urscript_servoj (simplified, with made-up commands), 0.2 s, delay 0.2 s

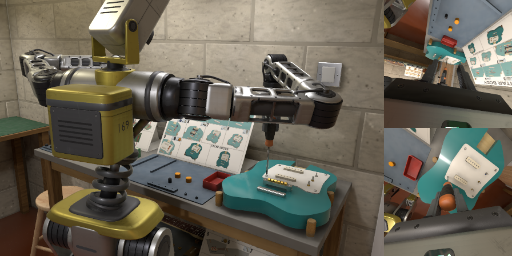R joints 76 73 -59 109 -89 107 4, 391 -359 226, 0 0 -100, 52 -86 0, 29. L joints 106 57 -98 123 -57 49 -33, 359 59 264, 0 -71 -70, 100 0 0, 46. Torso joints 465. Base. Camera -687 -487 503, 90 34 -26, 36 -93 1
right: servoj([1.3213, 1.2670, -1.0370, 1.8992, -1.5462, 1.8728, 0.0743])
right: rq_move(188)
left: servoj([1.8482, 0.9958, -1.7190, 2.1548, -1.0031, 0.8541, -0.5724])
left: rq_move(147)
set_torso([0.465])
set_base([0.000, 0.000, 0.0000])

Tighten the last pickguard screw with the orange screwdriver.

right: servoj([1.3497, 1.2727, -1.0703, 1.9061, -1.5373, 1.8638, -0.7665])
right: rq_move(255)
left: servoj([1.8501, 0.9960, -1.7178, 2.1548, -1.0016, 0.8555, -0.5714])
set_torso([0.464])
set_base([0.000, 0.000, -0.0002])
